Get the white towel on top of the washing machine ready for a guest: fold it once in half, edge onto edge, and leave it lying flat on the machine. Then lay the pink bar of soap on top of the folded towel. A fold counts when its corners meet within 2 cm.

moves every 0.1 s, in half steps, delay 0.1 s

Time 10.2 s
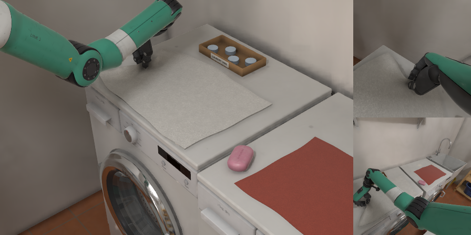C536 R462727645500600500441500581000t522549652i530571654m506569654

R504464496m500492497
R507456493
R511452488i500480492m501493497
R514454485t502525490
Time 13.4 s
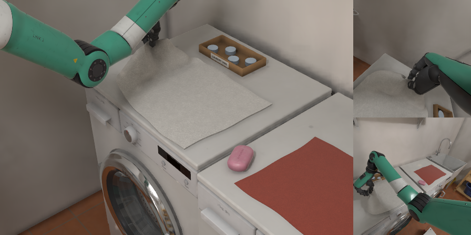C536 R470702635500600500441500581000t524550652i532571655m505566653

hold
hold
hold
hold
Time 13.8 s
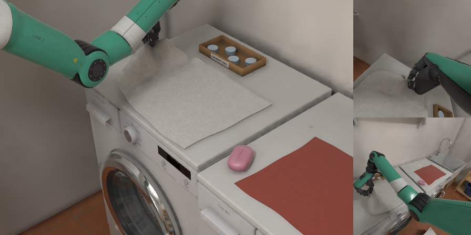C536 R470702635500600500441500581000t524550652i532571655m505566653

hold
hold
hold
hold
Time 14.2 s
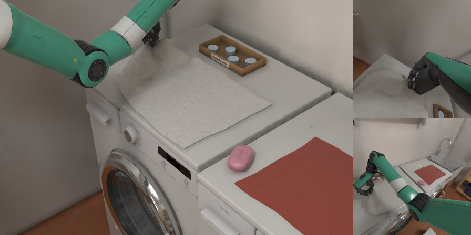C536 R470702635500600500441500581000t524550652i532571655m505566653

hold
hold
hold
hold
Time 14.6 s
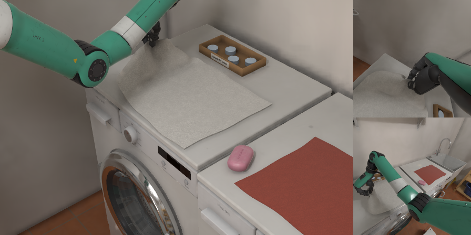C536 R470702635500600500441500581000t524550652i532571655m505566653

hold
hold
R507492493501500501500
R512484484
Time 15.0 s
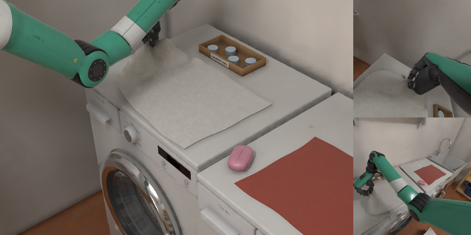C536 R470702635500600500441500581000t524550652i532571655m505566653

R518476475503500503500
R522470468504500504500i497479492
R528470461506500505500
R534472455506500505500
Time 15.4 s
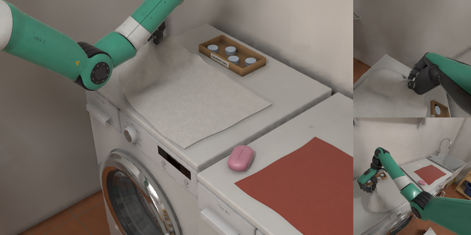C536 R475696629498600503441496581000t523550652i530570655m505566653

R537480452506500505500t502526489i499479491m501493497
R537488452506500505500
R541494451506500505500
R542496446506500505500
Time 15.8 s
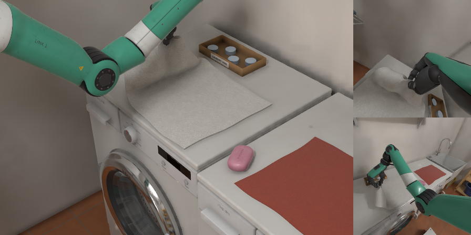C536 R483692618494599509442489581000t523550652i530570655m505566653

R542498446506500505500
R542500446506500505500
R544502448504500504500
R542504449503500503500
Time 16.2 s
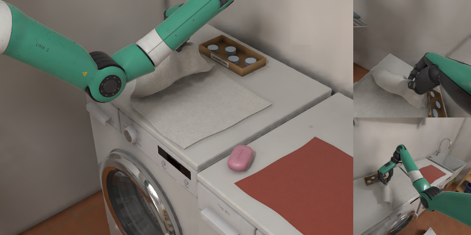C536 R492692606490599514442483580000t523550652i530570655m506566653

R542514452
R539522452500500503500
R535524456
R529524464501500501500
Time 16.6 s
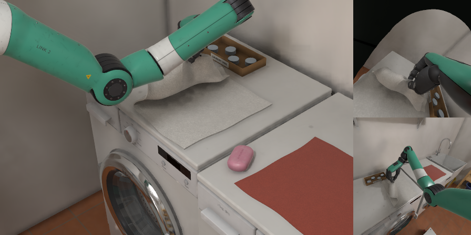C536 R501696595487598515443480580000t523550652i530570655m506566654

R520520472
R513514480
R507506490
hold
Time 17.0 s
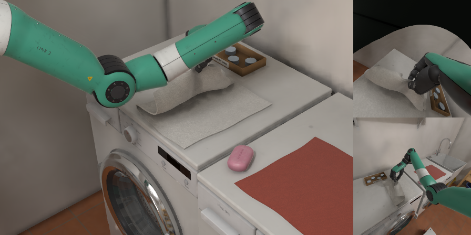C536 R505700590487598516443479579000t523550652i530570655m506566654

hold
hold
hold
hold
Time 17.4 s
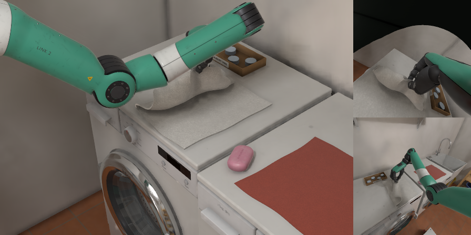C536 R505700590487598516443480579000t523550652i530570655m506566654

hold
hold
hold
hold
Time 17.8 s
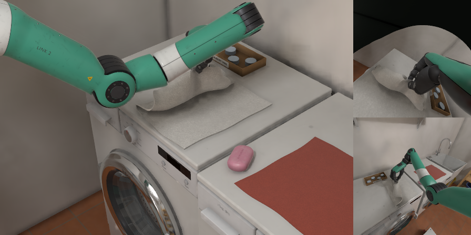C536 R505700590487598516443480579000t523550652i530570655m506566654

hold
hold
hold
hold
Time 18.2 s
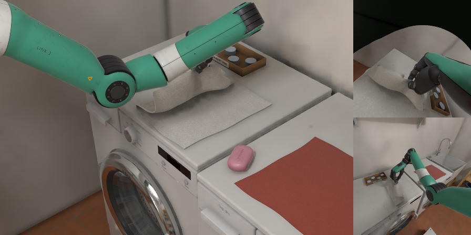C536 R505700590487598516443480579000t523550652i530570655m506566654

hold
hold
hold
hold
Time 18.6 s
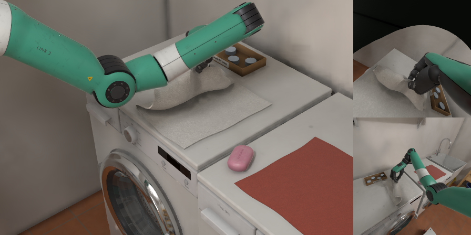C536 R505700590487598516443480579000t523550652i530570655m506566654

hold
hold
hold
hold
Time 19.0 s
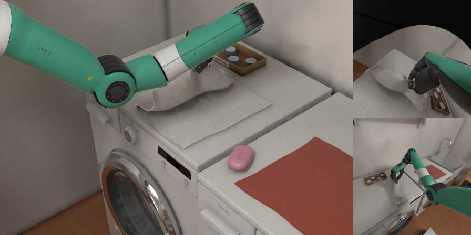C536 R505700590487598516443480579000t523550652i530570655m506566654

hold
hold
hold
hold
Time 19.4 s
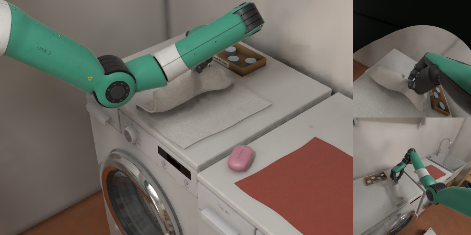C536 R505700590487598516443480579000t523550652i530570655m506566654

hold
hold
hold
hold
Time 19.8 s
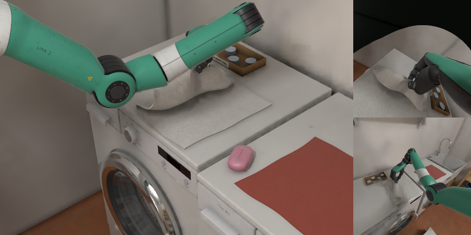C536 R505700590487598516443480579000t523550652i530570655m506566654

hold
hold
hold
hold
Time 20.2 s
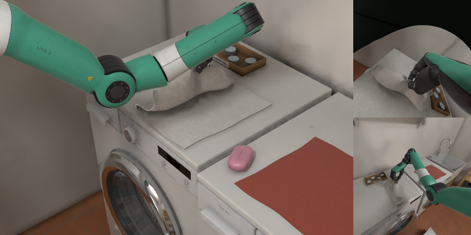C536 R505700590487598516443480579000t523550652i530570655m506566654

hold
hold
hold
R511506485
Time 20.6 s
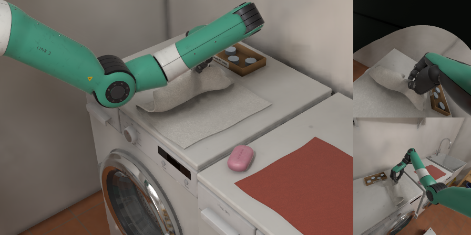C536 R505700590487598516443480579000t523550652i530570655m506566654

R522512471
R531518461
R537526458
R537532455
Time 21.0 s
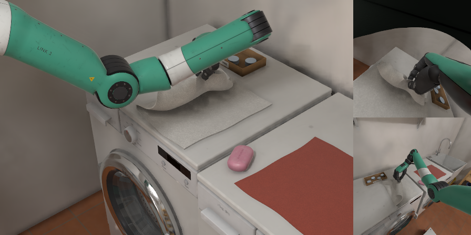C536 R510703583487598516443479579000t523550652i530570655m506566654

R534534455
R530538459
R527540462
R520538470
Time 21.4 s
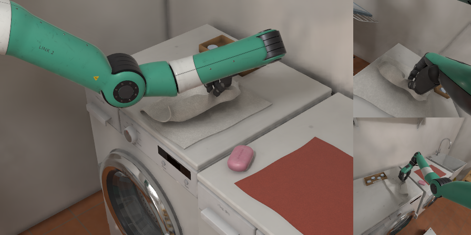C536 R518712574487598516443479579000t523550652i530570655m506566654

R515530478
R508516488
hold
R500500500
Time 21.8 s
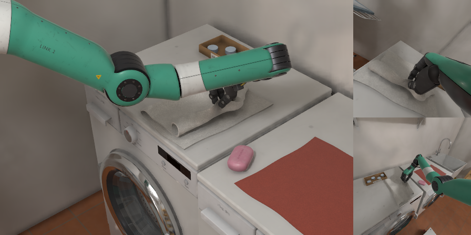C536 R520717570487598516443479579000t523550652i530570655m506566654

hold
hold
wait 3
R499498501
R495490506
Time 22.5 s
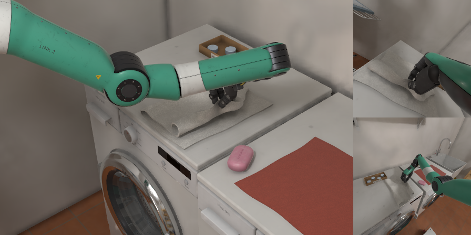C536 R520717570487598516443480579000t523550652i530570655m506566654

R491478513
R485466522
R478458529
R471452536
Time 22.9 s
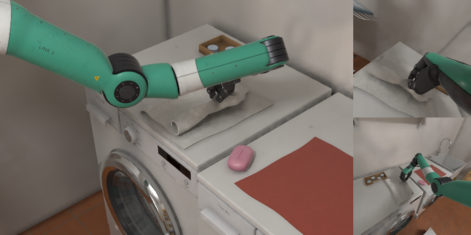C536 R518712572487598516443480580000t523550652i530570655m506566654

R469450542
R465450546
R462452549
R462454552
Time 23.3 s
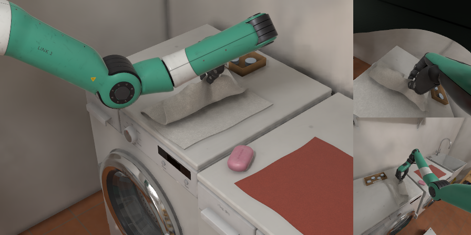C536 R511702581488598515443480580000t523550652i530570655m506566654

R464458554
R461464554
R457470555
R457476555500500500500
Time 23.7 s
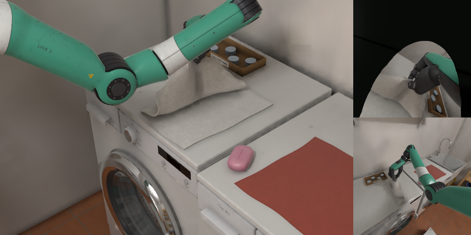C536 R503692593488598515443480580000t523550652i530570655m506566653

R458482557499500499500
R458488557499500499500
R461494554499500499500
R467498541
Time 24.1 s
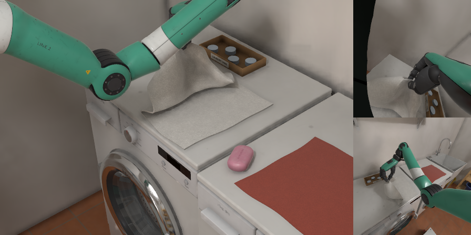C536 R493688606489598514443482580000t523550652i530570655m506566653

R478500526500500500500
R491500513
hold
hold
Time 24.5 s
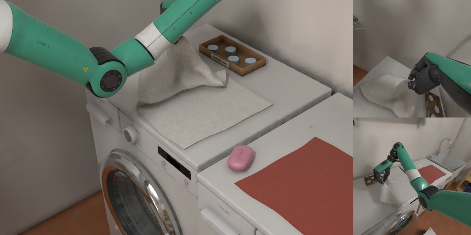C536 R488688613489599513442483580000t523550652i530570655m506566653

hold
hold
hold
hold
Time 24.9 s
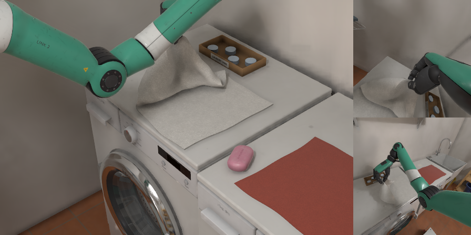C536 R488688613489598513442483580000t523550652i530570655m506566653

hold
hold
hold
hold
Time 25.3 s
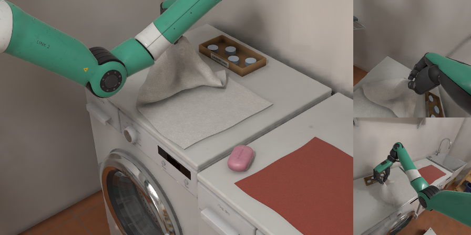C536 R488688613489598513442483580000t523550652i530570655m506566653

hold
hold
hold
hold
